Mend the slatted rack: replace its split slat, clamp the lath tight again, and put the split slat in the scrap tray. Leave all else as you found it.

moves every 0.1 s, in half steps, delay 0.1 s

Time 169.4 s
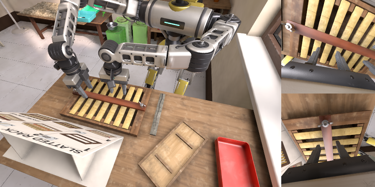C551 R437628356516599495513503599050e433549426 L472627354500600500401500515050e544571344

R496474501495464502500 L505478498500468500500
R495476502496464505500e495502507 L507480498500470500500
R495482502496464505500 L508484495500470500500
R495488502497464503500 L508488495500470500500
R495494502497464503500 L511494493501470498500
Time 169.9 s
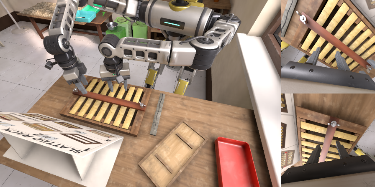C551 R435622356514599496482507598050e433548428 L474621353499600500401499488050e546568343

R495498502494464504500 L512498491501470498500
R493500502494464504500 L512502491500470500500
R491500501497464503500 L513502492500470500500
R491500501497464503500 L514500490500470500500
R490500503497464503500 L515500488500470500500
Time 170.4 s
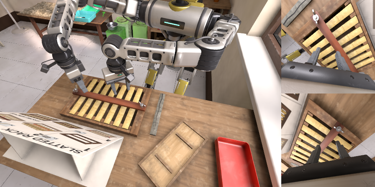C551 R433621357512599496446510583050e432549429 L478621351500600500410500457050e549567341

R490500503497464503500 L517500489500468500500
R490500503496464505500 L517498489500468500500
R490500503496464505500 L517500489500470500500
R490500503497464503500e494510504 L517500489500470500500
R489500502499464504500 L519500490500470500500
